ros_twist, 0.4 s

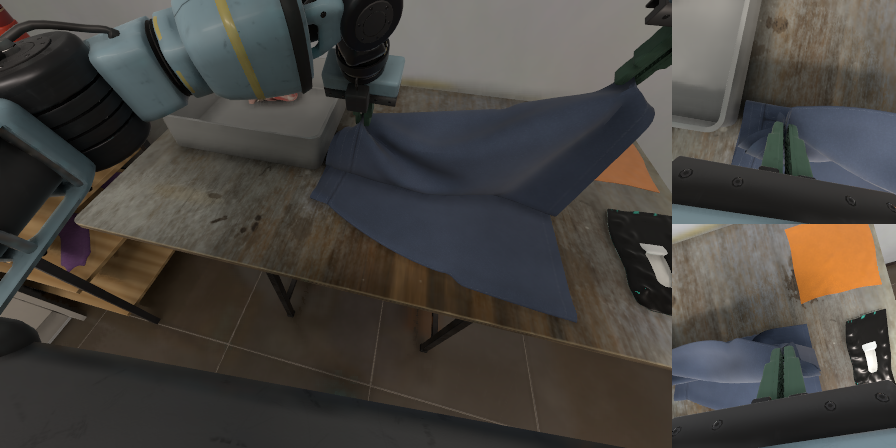R 615 -304 1024, 39 -5 -92, -12 -99 0, 3. L 664 26 902, 41 -5 -91, -13 -99 0, 5. Base. Head 9 54. Camera 222 11 1176, 58 9 -81, 15 -99 0

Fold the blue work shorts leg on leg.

right_twist: {linear: {x: 0.099, y: -0.014, z: 0.006}, angular: {x: 0.01, y: -0.04, z: 0.00}}
right_gripper: {position: 0.000}
left_twist: {linear: {x: 0.107, y: -0.015, z: 0.024}, angular: {x: 0.00, y: -0.09, z: 0.01}}
left_gripper: {position: 0.004}
cmd_vel: {linear: {x: 0.000, y: 0.000}, angular: {z: 0.000}}
head: {pan: 0.00, tilt: 0.00}
